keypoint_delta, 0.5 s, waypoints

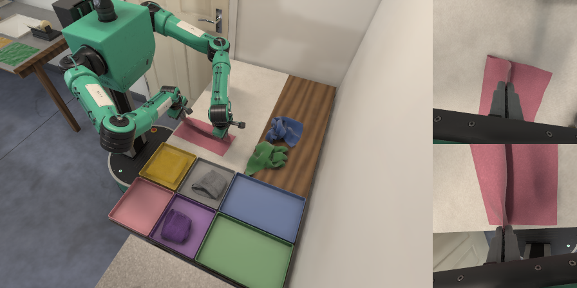R -169 934 906, 15 95 29, -44 32 -84, 2. L 43 927 780, 15 95 28, -45 32 -84, 2. Base. Camera 1013, 0 79 61, 100 0 0

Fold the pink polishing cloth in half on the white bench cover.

R487525474509490518514490527 L487527474513491525509490516 B500500500
